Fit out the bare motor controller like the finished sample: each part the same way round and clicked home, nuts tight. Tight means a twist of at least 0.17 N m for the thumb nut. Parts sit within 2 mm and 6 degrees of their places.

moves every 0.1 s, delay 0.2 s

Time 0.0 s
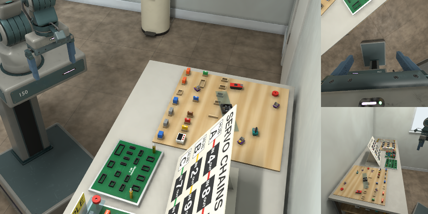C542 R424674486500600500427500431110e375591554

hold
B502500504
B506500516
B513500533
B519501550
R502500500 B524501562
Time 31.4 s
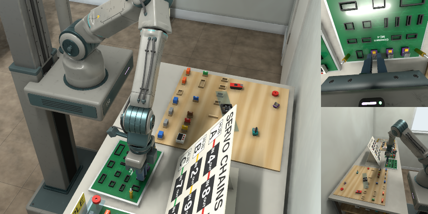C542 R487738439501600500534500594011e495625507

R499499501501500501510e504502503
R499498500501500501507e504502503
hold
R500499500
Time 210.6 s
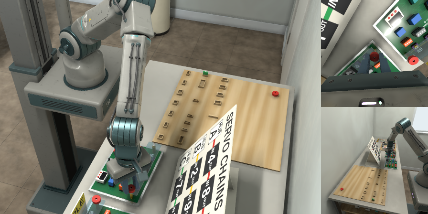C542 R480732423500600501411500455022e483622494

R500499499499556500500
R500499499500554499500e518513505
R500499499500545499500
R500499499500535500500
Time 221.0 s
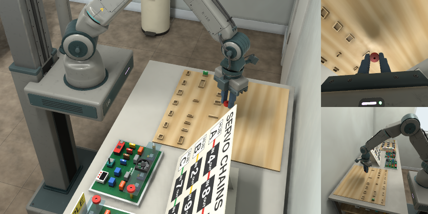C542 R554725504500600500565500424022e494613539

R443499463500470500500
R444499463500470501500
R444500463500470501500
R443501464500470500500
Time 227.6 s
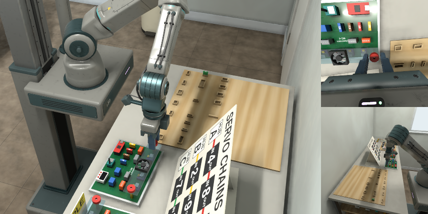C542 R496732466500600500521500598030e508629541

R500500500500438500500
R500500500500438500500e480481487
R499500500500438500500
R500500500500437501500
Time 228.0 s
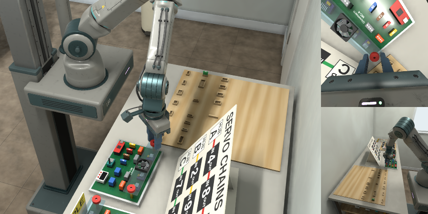C542 R496732466500600500438500579030e501620536

R500499500500437500500
R500499500500438500500e480486486
R499499500500438500500
R500500500500438501500
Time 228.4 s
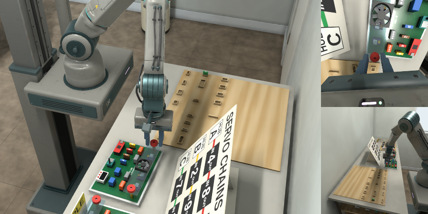C542 R496732466500600500400500500030e492612530

R500500500500438500500
R500500500500438500500
R499500500500438500500e483493488
R500500500500438500500
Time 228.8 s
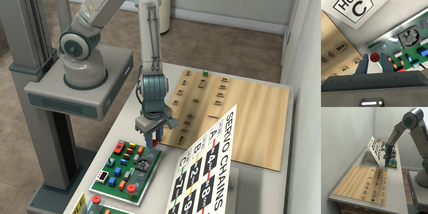C542 R496732466500600500429500430030e483608523

R500500500500438500500
R500499499500438500500
R499500500500438500500
R500500501500438500500
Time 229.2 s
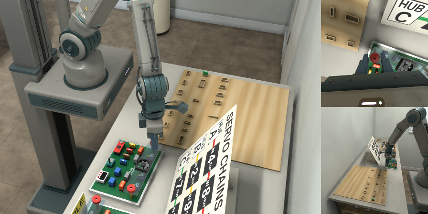C542 R496731466500600500510500400030e476605518

R500500500500438500500e488497490
R500500500500438500500
R500500500500438500500
R499499500500439500470
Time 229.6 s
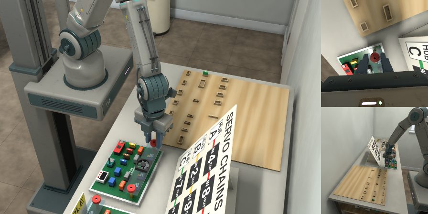C542 R496731466500600501589500455030e469603513

R500499500500458500500
R500500500500482500500
hold
R500500500500501500500
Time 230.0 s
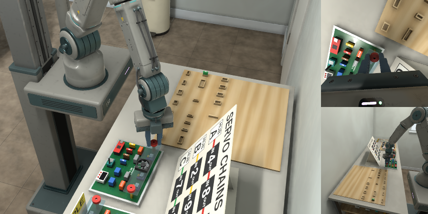C542 R496731466500600500597500523022e464602509

R500500500500520500500
R500500500500544500500
R500500500500559500500e515502512
R500500500500562500500
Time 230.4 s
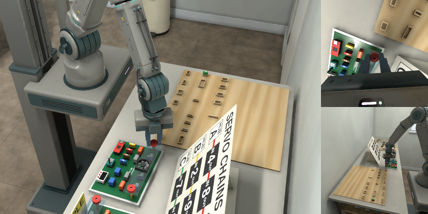C542 R496731466500600500600500506022e465602509

R500500500500562500500
R500500500500562500500
R500500500500562500500
R500500500500563500500e518505514
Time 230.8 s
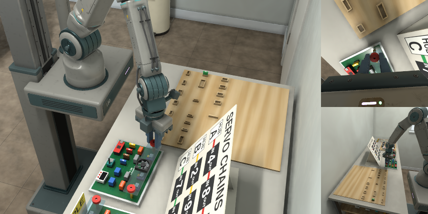C542 R496731466500600501568501427022e470603514

R500500500500563500500
R500500500500562500500
R500500501500562500500
R500500501500562500500e520508515
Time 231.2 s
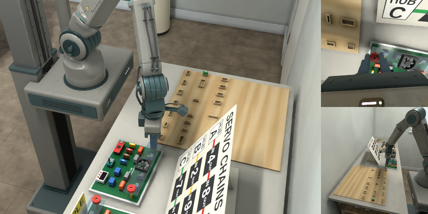C542 R496731466500600501485501401022e477605519

R500500501500562500500
R500500501500562500500
R501500501500562500500
R501500501500562500500e523515516
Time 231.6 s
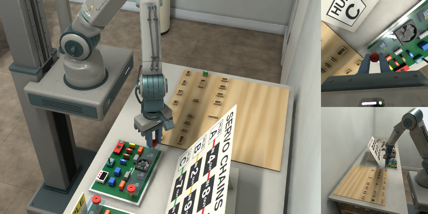C542 R495731466500600500414500450022e485608525

R501500501500562500500
R501500501500562500500
R501500500500562500500
R501500500500562500500e523521514
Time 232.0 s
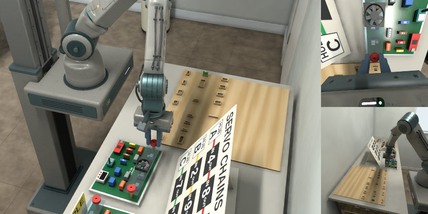C542 R495731466500600500407500536022e493614531

R501500500500562499500
R501500500500563499500
R501500500500563499500e520523513
R501500500500561500500
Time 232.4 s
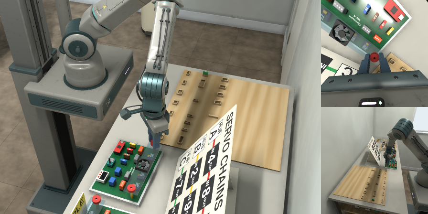C542 R496732466500600500469500595022e502621537

R500500500500542500500
R500500500500518500500
hold
hold
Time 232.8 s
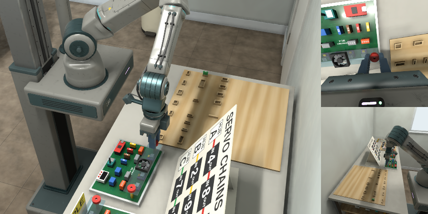C542 R496732466500600500538500592022e509630541

R500500501500500500510
R500500501500500500508
hold
hold
R500500499500498500500
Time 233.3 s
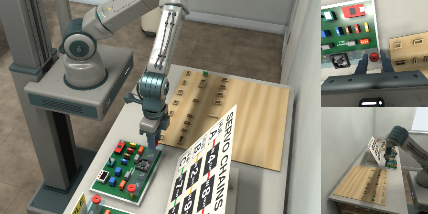C542 R496732466500600500539500592030e509630541

R500500500500480500500
R499500500500457500500e489486493
R499500500500442500500
R499500499500438500500
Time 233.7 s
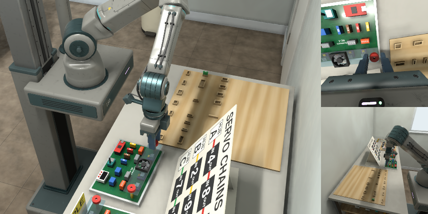C542 R496732466500600500529500596030e508629541

R500499500500437500500
R500499500500438500500e480481488
R500500500500438500500
R500500500500438500500
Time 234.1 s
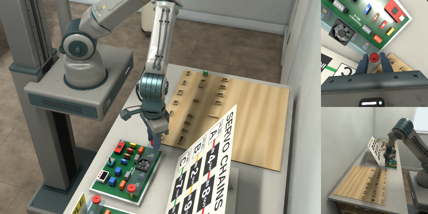C542 R496732466500600500447500585030e501620536

R500500500500438500500
R500500500500438500500e481486486
R500500500500437500500
R500500500500437500500
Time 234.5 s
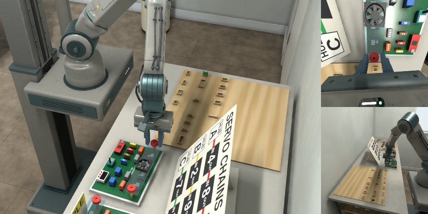C542 R496732466500600501401500512030e492613530

R499500500500438500500
R499499500500438500500
R500499500500438500500e484493488
R500500500499438500500
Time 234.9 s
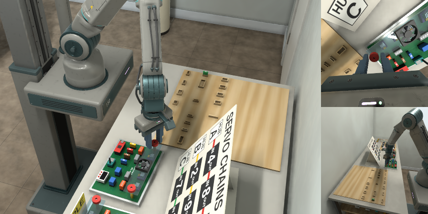C542 R496732466500600501429500430030e483608523

R500501500500438500500
R500500500500438500500
R500500499500438500500
R500500500500438500500
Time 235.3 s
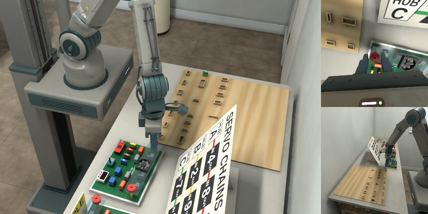C542 R496732466500600500510500400030e476605518

R500499500500438500500e487497490
R499500500500438500500
R500500501500438500500
R500500500500440500470
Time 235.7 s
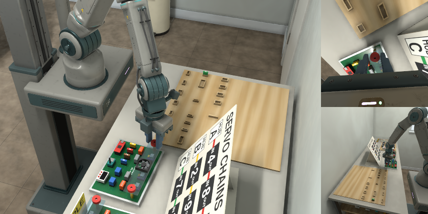C542 R496732466500600501584501445030e470603513

R500500500500458500500
R499500500500481500500
hold
R499500500500502500500
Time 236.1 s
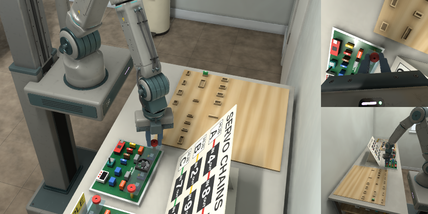C542 R496732466500600500598500521022e465603509

R499500500500521500500
R499500500500544500500e511501510
R499500500500559500500
R499500500500563500500
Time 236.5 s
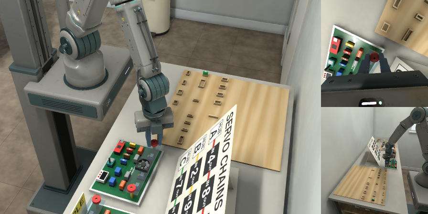C542 R496732466500600500599500515022e465603509

R499500500500563500500
R499500500500563500500
R499500500500563500500e518504514
R499500500500562500500
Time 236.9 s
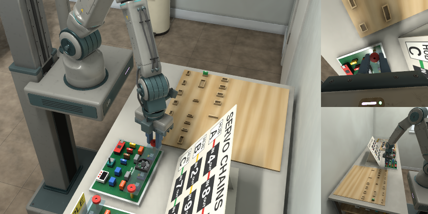C542 R496732466500600501576500435022e470603514

R499500500500562501500
R499500500500562501500
R500500500500563500500
R500500500500563500500e521509515
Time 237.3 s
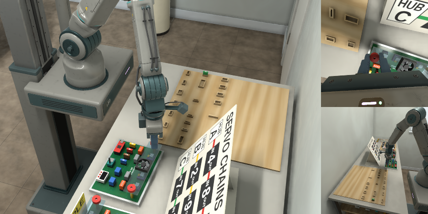C542 R496732466500600501496501400022e477605519

R500500500500562500500
R500500499500562500500
R500500499500562500500
R500500499500562500500e523515516
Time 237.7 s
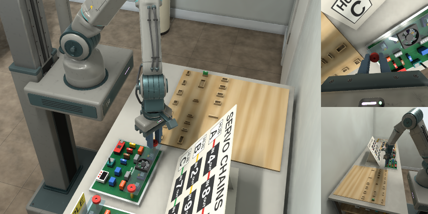C542 R496732466500600500420500440022e485608525

R500500500500562500500
R500500500500562500500
R500500500500562500500e522519516
R500500500500562500500
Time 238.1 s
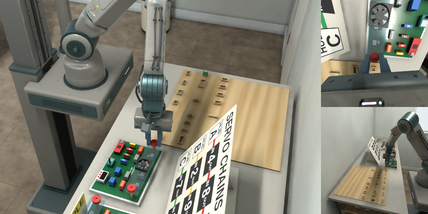C542 R496732466500600501401500514022e494614531

R500500500500562500500
R500500500500563500500e521522514
R500500500500563500500
R500500500500561500500
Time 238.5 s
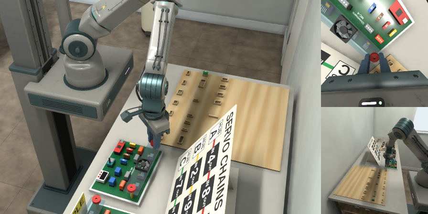C542 R496732466500600500458500591022e502622537

R500500500500542500500
R500500500500518500500
hold
hold
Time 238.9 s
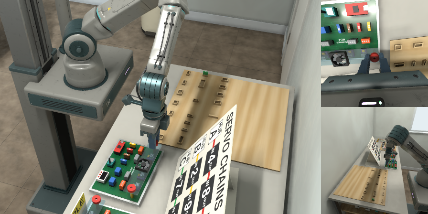C542 R496732466500600500536500593022e509630541

R500500500500500500510
R500500500500500500508e502503502
hold
hold
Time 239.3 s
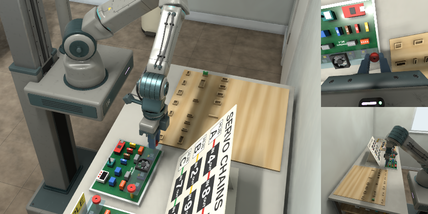C542 R496732466500600500539500592024e509630541

R500499500500491500500
R500499500500468500500
R500500500500448500500
R499500500500439500500e483479488
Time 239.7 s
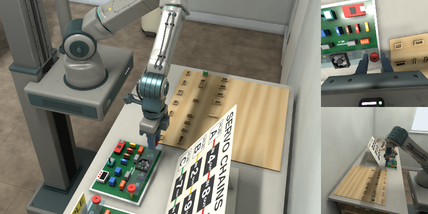C542 R496732466500600500535500594030e509630541

R500500500500438501500
R500500500500438501500
R500499500500437500500
R499499499500437500500e479481486
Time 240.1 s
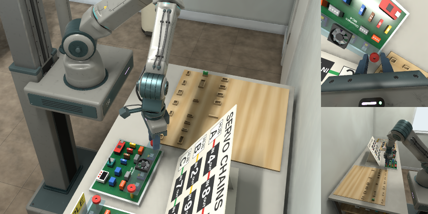C542 R496732466500600500457500590030e503622537

R500499500500438500500
R500500500500438500500
R499500500500438500500
R499500500500438500500e481489486
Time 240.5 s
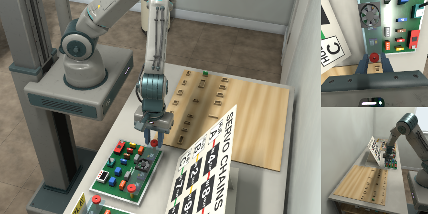C542 R496732466500600500403500523030e494614531

R500500500500438500500
R500500500500438500500
R500499499500438500500
R500499500500438501500
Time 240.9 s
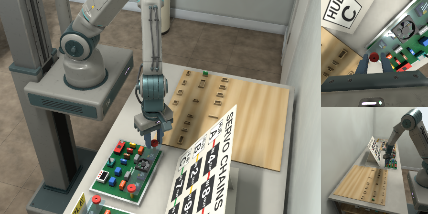C542 R496732466500600500421500438030e485609525

R500500500500438500500e485494489
R500500500500438500500
R500500500500438500500
R500500500500438500500
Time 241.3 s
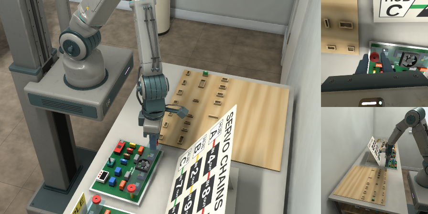C542 R496732466499600500487500401030e477605519

R500500500500438500500
R500499500500438500500
R500500500500438500500
R499500500500438500500e487498490
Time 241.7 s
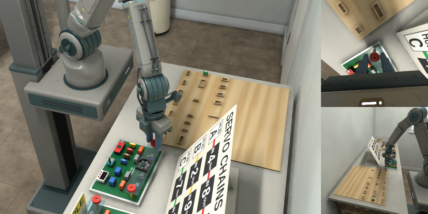C542 R496732466500600500577501436030e471604514

R500500500500447500470
R500499500500470500500
R499500500500490500500
hold
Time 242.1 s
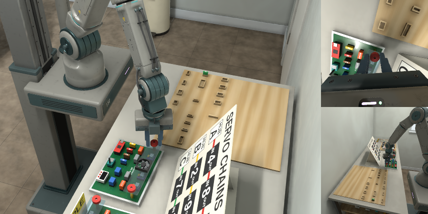C542 R496732466500600500599500515022e465603509

R500500500500510500500
R500500500500533500500
R500500500500552500500
R500500500500561500500e515502512
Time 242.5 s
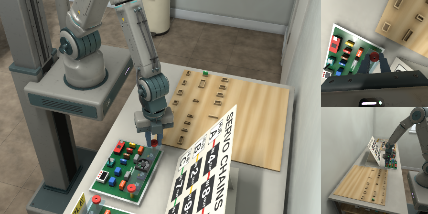C542 R496732466500600500597500524022e465603509

R500500500500562500500
R500500500500562500500
R500500500500562500500
R501500500500563500500e518504514
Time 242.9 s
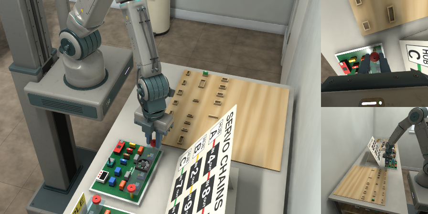C542 R496732466500600500588501453022e470603513

R501500500500563500500
R501500500500562500500
R501500500500562500500
R501500499500562500500e520508515
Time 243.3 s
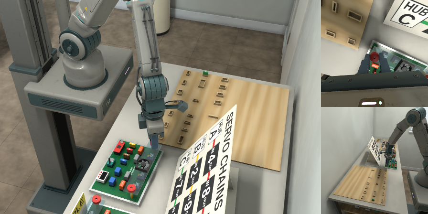C542 R495732466500600501507501400022e477605518

R501500499500562500500
R500500499499562500500
R500500499500562500500
R500500500500562500500e522514516
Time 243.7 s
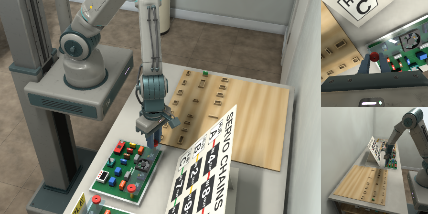C542 R496732466500600501427500432022e485608524

R500501500500562500500
R500501500500563500500
R499501500500563500500e523518515
R499501500500562500500
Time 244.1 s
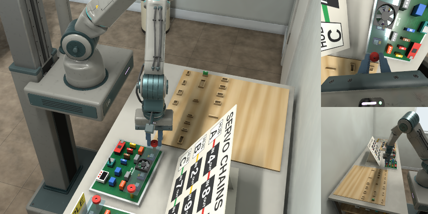C542 R496732466500600501401500514022e493613530

R499501500500562500500
R499501500500562500500e521522514
R499501500500562500500
R499501500500562501500
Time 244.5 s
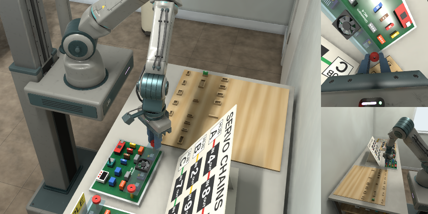C542 R496732466500600501449500586022e502621536

R499501500500553501500e516521510
R499501501500531500500
hold
hold
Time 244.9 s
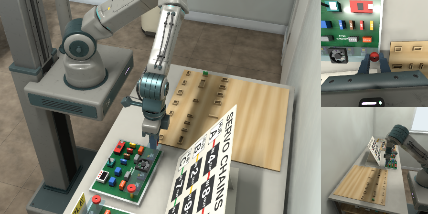C542 R496732466500600500530500595022e509630541

R499501501500499501510
R499501501500499501508
hold
R500500500
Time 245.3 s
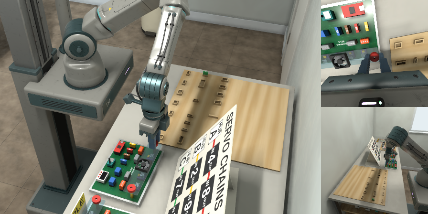C542 R496732466500600500539500592030e510631541

R500500500500498500500
R500500500500480500500
R500500500500457500500e489485492
R500499500500442500500
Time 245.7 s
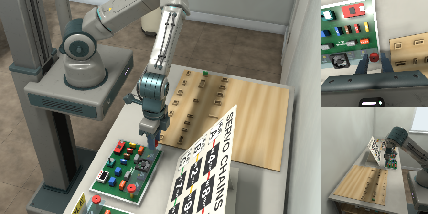C542 R496732466500600500538500592030e510631542

R499499499500438500500
R499500500500437501500e481480487
R499500500500438501500
R501500500500438500500
